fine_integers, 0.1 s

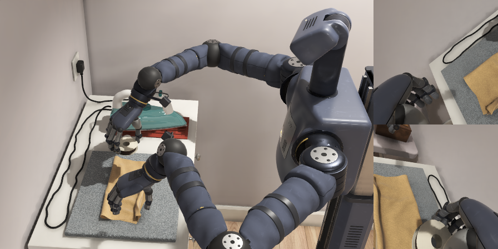R 590 -89 935, -1 0 -100, 72 69 -1, 63, tips 14 8 124, 21 85 126, 4 87 125, -13 81 122, -27 83 109. L 532 182 945, 0 0 -100, -100 0 0, 60, tips 15 -9 125, 21 -85 125, 4 -84 125, -13 -84 122, -27 -86 109. Camera 358 1128 1889, 3 -81 -58, -100 -6 3
58980,-8893,93481,-12297,-28861,92,6291,1406,787,12442,2130,8490,12554,369,8665,12545,-1284,8120,12166,-2749,8260,10902,53244,18175,94492,-22225,22181,34,5977,1515,-946,12459,2123,-8455,12542,363,-8391,12534,-1253,-8426,12185,-2722,-8644,10938

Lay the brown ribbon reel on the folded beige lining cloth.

59647,-4098,91751,-11692,-29171,-14,4799,1393,2279,12347,2099,7692,12539,395,8081,12434,-1262,7989,12152,-2744,8245,10904,53263,18167,94546,-22228,22191,23,5946,1523,-956,12461,2119,-8461,12539,367,-8397,12530,-1250,-8445,12187,-2721,-8662,10934
